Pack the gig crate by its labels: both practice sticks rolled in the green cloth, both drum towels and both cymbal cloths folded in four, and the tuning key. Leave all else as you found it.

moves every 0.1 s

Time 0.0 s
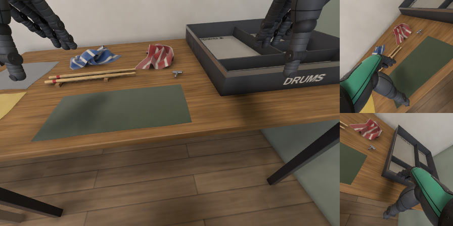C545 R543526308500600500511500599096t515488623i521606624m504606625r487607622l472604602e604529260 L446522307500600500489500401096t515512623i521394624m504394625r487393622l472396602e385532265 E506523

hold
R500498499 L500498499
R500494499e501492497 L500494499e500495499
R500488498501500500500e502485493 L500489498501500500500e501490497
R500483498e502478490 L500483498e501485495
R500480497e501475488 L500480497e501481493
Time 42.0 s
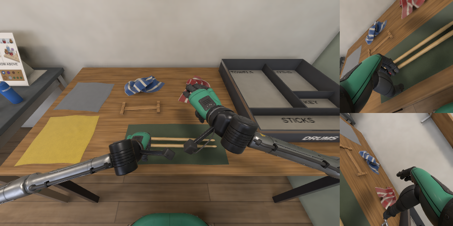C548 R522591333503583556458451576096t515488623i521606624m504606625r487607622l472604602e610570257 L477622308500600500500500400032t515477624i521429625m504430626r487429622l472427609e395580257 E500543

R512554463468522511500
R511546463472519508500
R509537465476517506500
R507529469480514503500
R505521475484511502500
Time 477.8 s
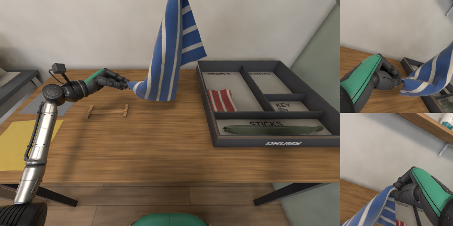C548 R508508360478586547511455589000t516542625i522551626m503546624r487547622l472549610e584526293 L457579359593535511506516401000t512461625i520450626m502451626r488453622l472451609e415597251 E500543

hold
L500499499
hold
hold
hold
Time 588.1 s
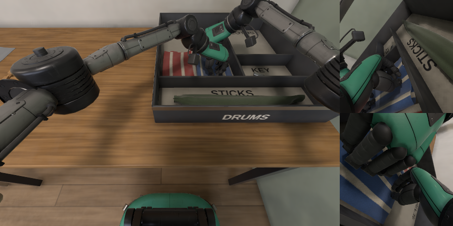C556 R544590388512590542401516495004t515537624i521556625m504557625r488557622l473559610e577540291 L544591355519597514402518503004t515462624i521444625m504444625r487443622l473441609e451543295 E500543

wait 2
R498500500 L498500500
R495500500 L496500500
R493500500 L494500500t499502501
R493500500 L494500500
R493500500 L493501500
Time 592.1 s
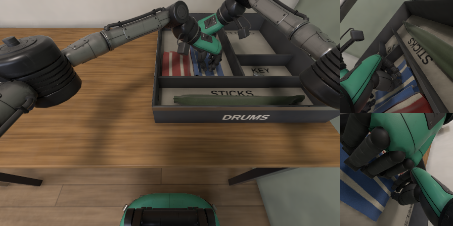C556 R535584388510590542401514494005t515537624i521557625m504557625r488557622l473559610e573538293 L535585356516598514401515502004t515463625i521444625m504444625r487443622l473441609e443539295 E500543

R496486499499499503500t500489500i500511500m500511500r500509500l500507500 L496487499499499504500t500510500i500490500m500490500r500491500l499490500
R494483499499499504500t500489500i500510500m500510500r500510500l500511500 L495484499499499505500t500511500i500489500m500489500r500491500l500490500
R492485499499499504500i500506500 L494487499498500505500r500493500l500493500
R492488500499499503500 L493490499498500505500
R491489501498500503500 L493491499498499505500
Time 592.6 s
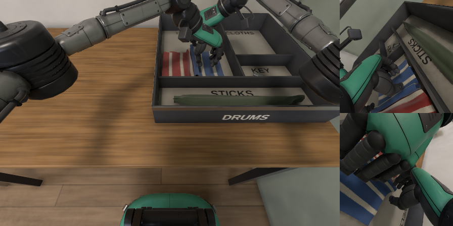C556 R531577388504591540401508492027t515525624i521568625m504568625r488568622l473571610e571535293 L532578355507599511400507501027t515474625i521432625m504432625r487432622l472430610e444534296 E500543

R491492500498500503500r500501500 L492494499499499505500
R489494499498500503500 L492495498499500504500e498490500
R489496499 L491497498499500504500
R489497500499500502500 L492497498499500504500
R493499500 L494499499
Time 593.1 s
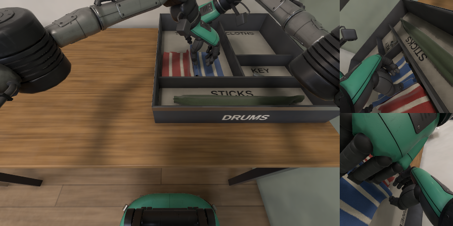C556 R526575388500593538400503492028t515525624i521568625m504568625r488569622l473571610e566534294 L528577354500600509400500500027t515474625i521432625m504432625r487432622l472429610e443531296 E500543

hold
hold
hold
R501504500499501500500t500503500i500497500m500497500r500497500l500498500 L499504499t500497500i500503500m500503500r500503500l500503500
R501509501499502501500t500504500i500498500m500499500r500496500l500496500 L498508499t501494499i500502500m500501500
R501512502499502501500t501511498i500495499m500497499r500497500 L497511500t501488497i500505499m500502499
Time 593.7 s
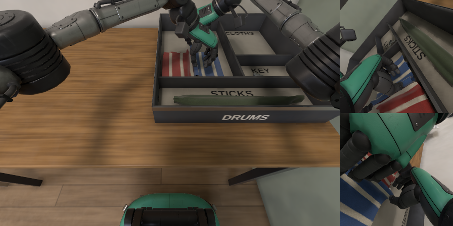C556 R526577389500593537400502494023t515528624i521566625m504566625r488566622l473568610e565534295 L527579354500600509400500500021t515470624i521434625m504433625r487434622l472432610e443531296 E500543

R502511502499502501500t500502500i500499500m500499500 L497511502t500499500i500501500m500502500
R502509501t500507498i500496499m500497499 L499510501t500504501
R501508500t499496501i500501501m500500501 L500509500
R501507500 L501508499
R501507500 L501508500
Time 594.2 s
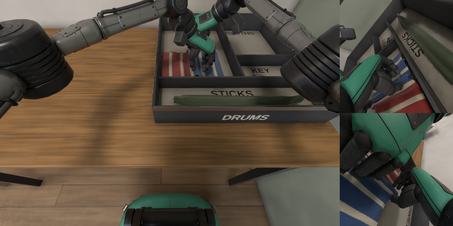C556 R526582389500593536400502495020t515530624i521565626m504565626r488565622l473567610e564536295 L527584355500600509400500500021t515471624i521435625m504435625r487435622l472432610e442534296 E500543

R501506500 L501507500
R501506500 L502506500
R502505500 L502505499
R502505499 L502505499
R502505499 L502505500
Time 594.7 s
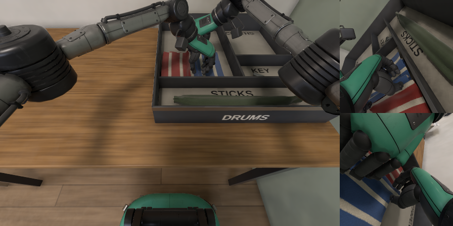C556 R527585389500593536400502495021t515529624i521565626m504565626r488565622l473567610e564538295 L528587355500600509400500500021t515471624i521435625m504435625r487435622l472432610e443536296 E500543

R502505499 L502504500
R502504500 L502503500
R503503500 L502503500
R502502500
L501501499
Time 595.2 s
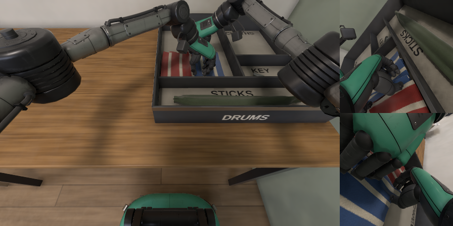C556 R528587389500593536400502495021t515529624i521565626m504565626r488565622l473567610e564539294 L529589355500600509400500500021t515471624i521435625m504435625r487435622l472432610e445537296 E500543

hold
hold
hold
R500501500 L500501500
R501502499 L500502500
R501503499 L501503499
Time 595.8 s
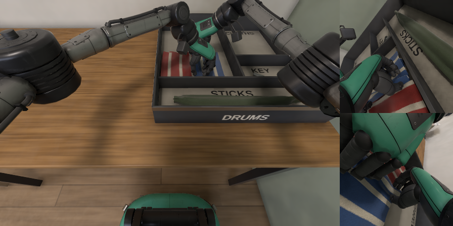C556 R528587389500593536400502495021t515529624i521565626m504565626r488565622l473567610e564539294 L529589355500600509400500500021t515471624i521435625m504435625r487435622l472432610e445537296 E500543

R501504500 L501503499
R501504500 L501502499
R500503500 L500502500
R501502500i500500499
hold
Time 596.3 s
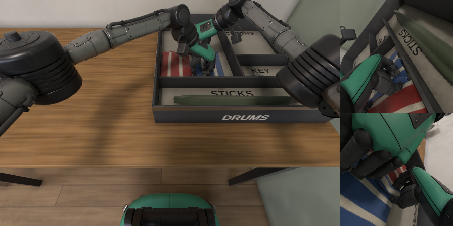C556 R529589389500593536400502495021t515529625i521565625m504565626r488565622l473567610e563539294 L529590355500600509400500500021t515471624i521435625m504435625r487435622l472432610e445538296 E500543

hold
Ri500499500
Lt499500500
Rt500506500i500496500m500494499r500495500l500494500 Lt500495500i500505500m500505500r500505500l500506500
hold
Rt500506500i500495500m500494500r500495500l500494500 Lt500495500i500506500m500505500r500506500l500506500
Rt500506500i500495500m500495500r500495500l500494500 Lt500495500i500506500m500505500r500506500l500506500
Rt501507500i500494500m500495500r500495500l500494500 Lt500495500i500506500m500505500r500506500l500506500
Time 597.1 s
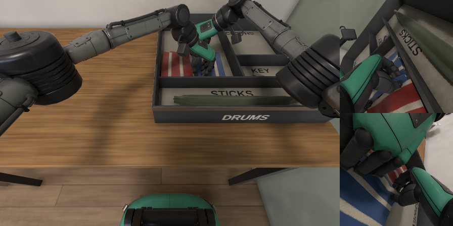C556 R529589389500593536400502495012t514533625i521562626m504559626r488559622l472559610e564539294 L529590355500600509400500500009t515466625i521442626m504442626r487442622l472440610e445538296 E500543

Rt501508499i500493499m500494499r500495500l500494500 Lt500495500i500506500m500506500r500506500l500506500
Rt501508499i500493499m500494499r500495500l500494499 Lt500494500i500506500m500506500r500506500l500506500
Rt501504498i500493499m500494499r500495500l500494499 Lt501493500i500507499m500506500r500506500l500506500
Ri500494500m500494500r500495500 Lt501491499i500507498m500506499r500506499l500505499
Ri500493499m500494499r500495500 Lt501489497m500503498
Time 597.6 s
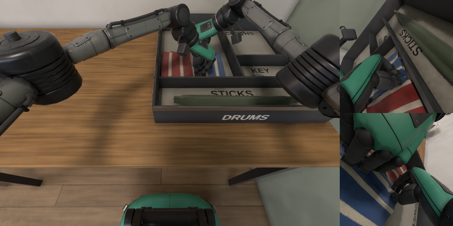C556 R529588389500593536400502495003t514536625i522555626m504553626r487551622l472550609e564539294 L529590355500600509400500500001t514464626i521448626m504449627r487451622l472450609e445537296 E500543

Ri500493499m500494499r500496500 Lt502480493i499511496m501505497
Ri499497499m500498499 Lt503473489i498515494m501507496
Rt501511497i499495498m500497498 Lt503471488i498516493m501508496r501501500
Rt502520494i499491496m500495497
Rt503525491i499488495m501493496
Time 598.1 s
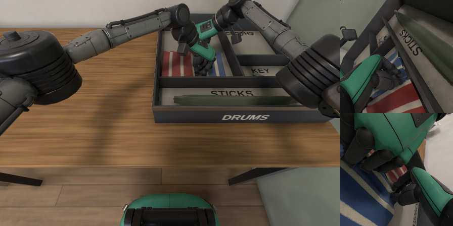C556 R529589389500593536400502495000t515536625i522552626m504551626r487547622l472549609e564539294 L529590355500600510400500500000t516463626i526449626m504449626r487451622l472451609e445537296 E500543

Li494514494
Ri498487495
hold
Li497515494
Lt503472489
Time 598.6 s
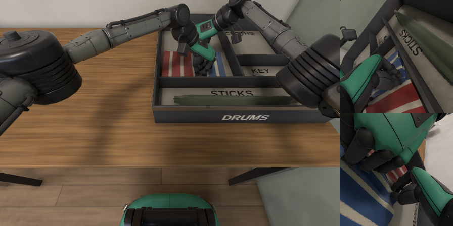C556 R529589389500593536400502495000t516537625i522552626m505552626r487547622l472549609e564539294 L529590355500600510400500500000t515463626i523448626m504449626r487452622l472451609e445537296 E500543

R501497500 L501498499
R503494500 L503495499
R504492500 L503492500499500499500
R504492500 L503490500
R503492500 L503490500
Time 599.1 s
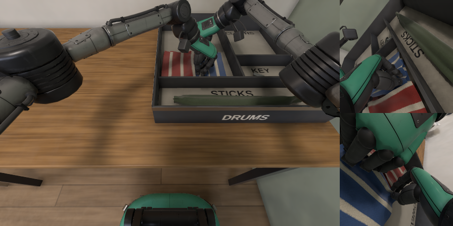C556 R530586389500593536400502495000t516537625i522552626m505552626r487547622l472549609e565538294 L530587355501600509400501500000t515463626i524449626m504449626r487452622l472451609e445537296 E500543

R503491500 L503490499
R504491500 L503491499
R504491500 L504491499501500499500e500493501
R504492500 L504491499
R503492499 L503492499
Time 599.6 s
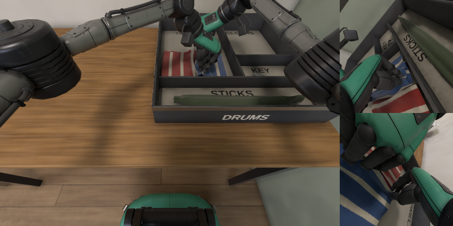C556 R532582389500593536400502495000t516537625i522552626m505552626r487547622l472549609e566537294 L532583354501600509400501500000t515463626i524449626m504449626r488452622l472451609e446534296 E500543

R502494499 L502494499
hold
L501499500
hold
hold
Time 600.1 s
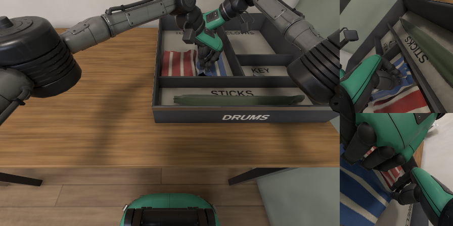C556 R532580389500593536400502495000t516537625i522552626m505552626r487547622l472549609e566536294 L532582354501600509400501500000t515463626i524449626m504449626r488452622l472451609e447533296 E500543

hold
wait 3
R502494500 L502494500
R504488501501500499500 L504488499501500499500
R506483501 L506483499503500498500
R507483500501499498500 L506483499503500498500
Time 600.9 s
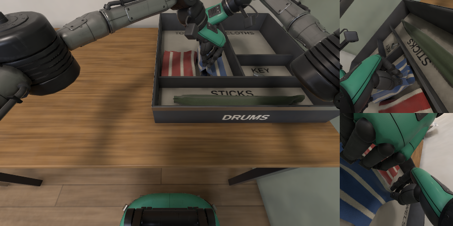C556 R534576389501593537400503495000t516537625i522552626m505552626r487547622l472549609e567534294 L534577354503599512400503500000t515463626i524449626m504449626r488452622l472451609e447532296 E500543

R508483500501499498500 L507481499503500498500
R508483500502499498500e507489499 L508481498503500498500
R510482499502500498500e510490498 L509480498504501498500
R510481499502500498500e510491498 L509479498504501498500
R510480499502500498500m500491496 L510478498504501497500
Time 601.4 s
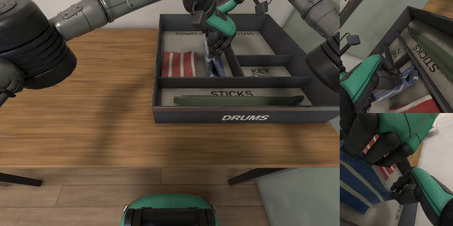C556 R539567390504592540400507494000t516537625i522552626m505552626r487547622l472549609e570530294 L538567354507598517400506502000t515463626i524449626m504449626r487452622l472451609e447528296 E500543

R511480499502500498500 L510479499504500497500
R511477499502500498500 L511478499505500497500
R513476498502500497500 L512477498506501497500e501488499
R513475498503500497500 L513476497506501496500
R514475498503500496500t502525490 L513475497506501496500
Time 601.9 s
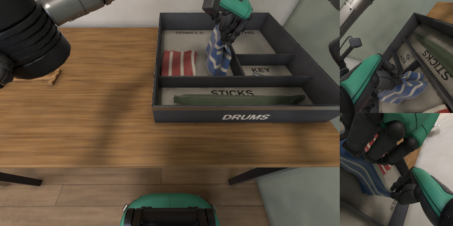C556 R544557389507590543401511494000t515536625i522551626m505551627r487547622l472549609e574525292 L544557353512596525401511503000t515463626i524449626m504449626r488452622l472451609e448523296 E500543

R515475498503501496500 L515475497506501496500
R514476498503501497500 L516476498506501496500
R510484498502500498500 L511484498504501497500
R504493499501500499500
hold
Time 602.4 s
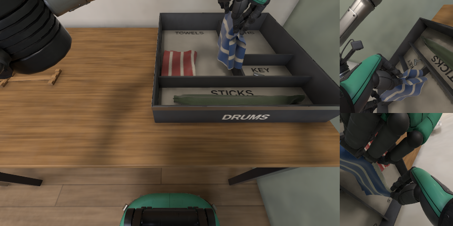C556 R550548388512588546401516496000t515536625i522551626m505551627r487547622l472549609e577521291 L550548353517593532401516506000t515463626i524449626m504449626r488452622l472451609e450520295 E500543

hold
hold
hold
hold
hold
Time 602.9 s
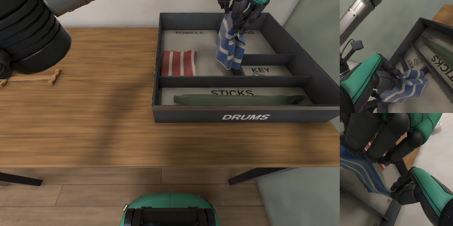C556 R550548388512588546401516496000t515536625i522551626m505551627r487547622l472549609e577521291 L550548353517593532402516506000t515463626i524449626m504449626r488452622l472451609e450520295 E500543

R499500500
hold
hold
hold
hold
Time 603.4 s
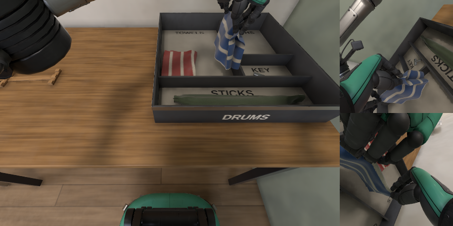C556 R550548388512588546401516496000t515536625i522551626m505551627r487547622l472549609e577521291 L550548353517593532402516506000t515463626i524449626m504449626r488452622l472451609e450520295 E500543

hold
hold
hold
hold
hold
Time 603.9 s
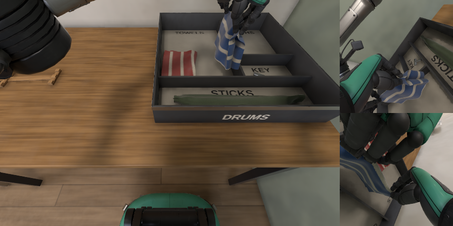C556 R550548388512588546401516496000t515536625i522551626m505551627r487547622l472549609e577521291 L550548353517593532402516506000t515463626i524449626m504449626r488452622l472451609e450520295 E500543

hold
hold
hold
hold
hold
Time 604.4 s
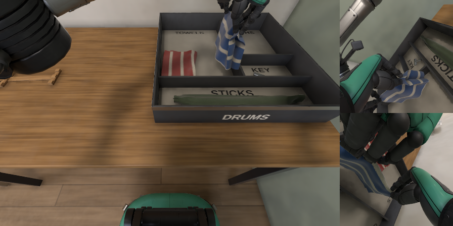C556 R550548388512588546401516496000t515536625i522551626m505551627r487547622l472549609e577521291 L550548353517593532402516506000t515463626i524449626m504449626r488452622l472451609e450520295 E500543

hold
hold
hold
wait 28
R509496500501500498500 L509496500501501498500
R518493501502501497500 L518493499503501496500
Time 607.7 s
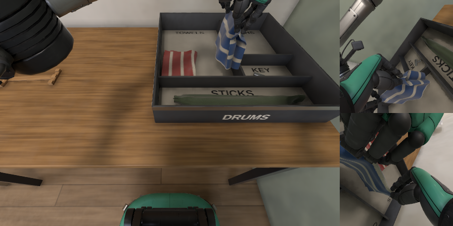C556 R552547389513587547402517496000t515536625i522551626m505551627r487547622l472549609e578521291 L552547353519593532402518507000t515463626i524449626m504449626r488452622l472451609e451520295 E500543

R524492502503501496500 L524493499503502495500e516495497
R524494501502501496500 L523494500503502495500e515493497
R522495501502502496500 L521494500503502495500
R521499500502502496500e511497496 L520497500502501496500
R521499500502502495500 L521499500502501495500
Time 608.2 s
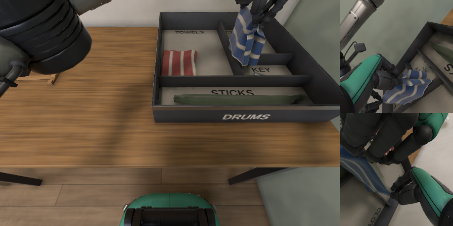C556 R564545389521584550403524500000t515536625i522551626m505551627r487547622l472549609e581519289 L563544353527589536404525510000t515463626i524449626m504449626r488452622l472451609e459519293 E500543

R523501499502502495500 L522501499503502495500
R522502499502503496500 L522503499503502495500
R521503499502503496500 L521503500502502496500e519504495
R517504500501502497500 L517505500502502496500e515502495
R512504500501501498500 L512504500e510501497
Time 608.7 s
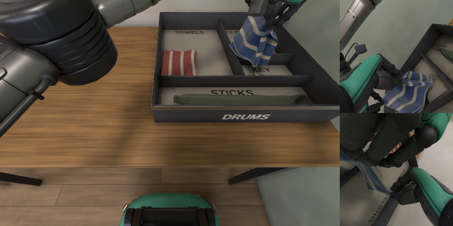C556 R574547389528581551405530504000t515536625i522551626m505551626r487547622l472549609e586520287 L573547353535586538406532515000t515463626i524449626m504449626r488452622l472451609e467522292 E500543

R505505500500501498500 L505506499e503503499
R501511499 L500510499499500499500e499506501
R497511501499500500500 L498511500
R498515500498500500500 L498514500498500500500
R497517500 L498516500498500500500
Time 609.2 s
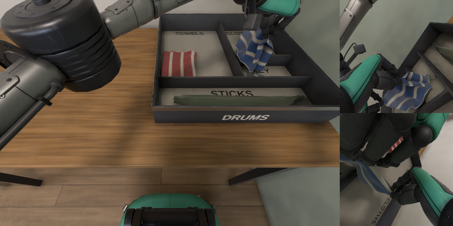C556 R574553389529582549405532504000t515536625i522551626m505551626r487547622l472549609e587522287 L574553353536586536407533514000t515463626i524449626m504449626r488452622l472451609e468525292 E500543

R497515501498500500500 L497516500498500500500
R495515500498500500500 L495516500498500500500
R493514500 L493514500498500500500
R490513499499500499500 L490513500498500500500
R487513499499501500500 L487513500498500500500
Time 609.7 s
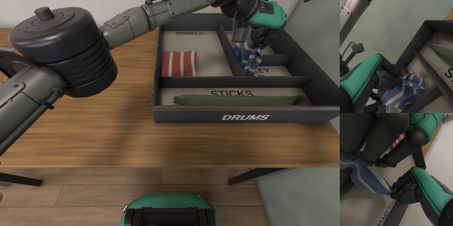C556 R571560389530583547405532504000t515536625i522551626m505551626r487547622l472549609e586525288 L570560353536587534407533513000t515463626i524449626m504449626r488452622l472451609e465529293 E500543

R484513499499501500500 L484514500497500500500
R483513500499501500500 L483514500497500500500
R483513500 L483513500497500500500
R483513500499500500500 L483513500497500500500
R484512500498500500500 L484513500497500500500
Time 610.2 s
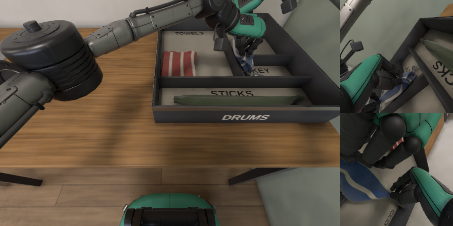C556 R562567389530584545405532504000t515536625i522551626m505551626r487547622l472549609e585528289 L562567353536589529407534511000t515463626i524449626m504449626r488452622l472451609e456534295 E500543

R484512500 L485512500497500500500
R484512499499501499500 L484512500497500500500
R483511499 L483511500497501499500
R482510499499500498500 L483511499
R481511499499500498500 L482512500498501498500
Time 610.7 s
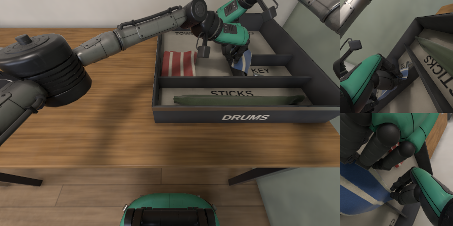C556 R554573389532584543406534504000t515536625i522551626m505551626r487547622l472549609e581531290 L554573353537589525407536510000t515463626i524449626m504449626r488452622l472451609e449539295 E500543

R480511499499501498500 L481512500497500498500
R482510500499501499500 L482511500
R488506500 L489506500
L496502500
hold
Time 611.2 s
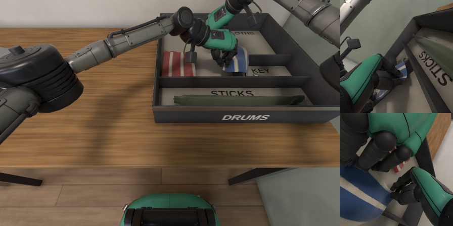C556 R548576389534584542407535505000t515536625i522551626m505551626r487547622l472549609e577532292 L549577353539589523408538509000t515463626i524449626m504449626r488452622l472451609e443543295 E500543

L501499499499500500500
hold
hold
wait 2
R499500500500500499500 L499501500
R494504500 L494504500500500499500
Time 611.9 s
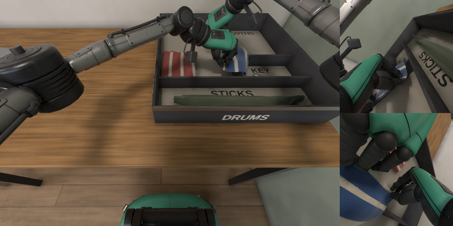C556 R548576389534584542407536504000t515536625i522551626m505551626r487547622l472549609e577532292 L549577353539589522408538509000t515463626i524449626m504449626r488452622l472451609e443543295 E500543

R489509500500500499500 L489508501e490505499
R486512500500501498500 L486511501499501498500e488507499
R486511501e491500503 L486511501499501498500
R487509501500501498500 L485510501498501498500
R488506500 L486507500
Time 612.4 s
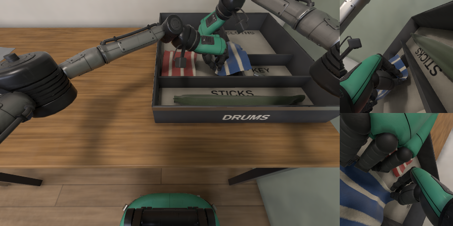C556 R542581390537583541408538505000t515536625i522551626m505551626r487547622l472549609e573532293 L542582354542589521409541509000t515463626i524449626m504449626r488452622l472451609e438546294 E500543

R488508499499501498500 L486508499499500498500
R487507500499501498500 L488507500499500498500
R486506500499501498500t502525490 L487507501498501498500
R486506500500501498500 L487505501499501498500
R487505500500501498500 L487504500499500497500
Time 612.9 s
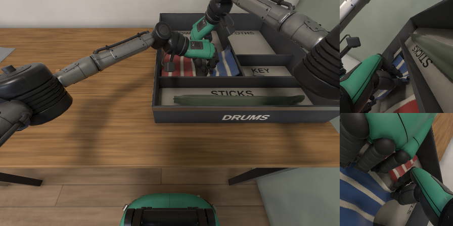C556 R536585390540583539409541506000t515536625i522551626m505551626r487547622l472549609e567534294 L536586354545588518411544509000t515463626i524449626m504449626r488452622l472451609e433550292 E500543

R487505500500501497500 L487504500499500497500
R487504500 L487504500499501498500
R487503500500501498500 L487503501499501498500
R492501500500500498500 L492502500
R497500500 L497501499500500499500
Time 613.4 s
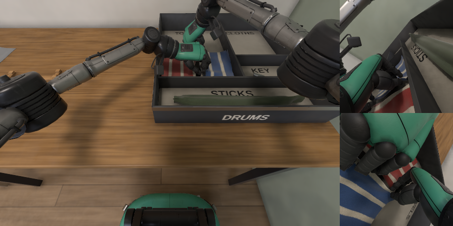C556 R530587390544581539411545507000t515536625i522551626m505551626r487547622l472549609e560534295 L530587354548586516412547509000t515463626i524449626m504449626r488452622l472451609e429554291 E500543

R500500500500500500500
hold
hold
hold
R497499500 L497499500
R494498500 L495499500
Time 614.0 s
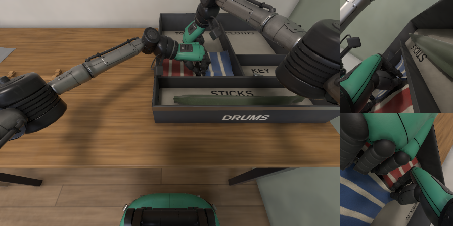C556 R530587390544581538411545507000t515536625i522551626m505551626r487547622l472549609e560534295 L530587354548586517413548509000t515463626i524449626m504449626r488452622l472451609e429554291 E500543

R492498499 L493498500
R493498499 L493498499
hold
hold
L500500500
hold
